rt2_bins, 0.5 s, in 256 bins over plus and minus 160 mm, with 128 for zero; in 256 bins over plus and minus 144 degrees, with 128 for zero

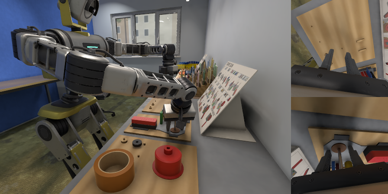R 488 -29 19, -16 42 -89, -94 -35 0, 48. L 404 290 121, 0 1 -100, 85 -53 0, 33. Base. Camera 542 -583 323, -29 91 -30, 95 30 -2

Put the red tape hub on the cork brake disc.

0 128 128 159 128 128 128 144 128 128 128 128 128 128 178 128 128 128
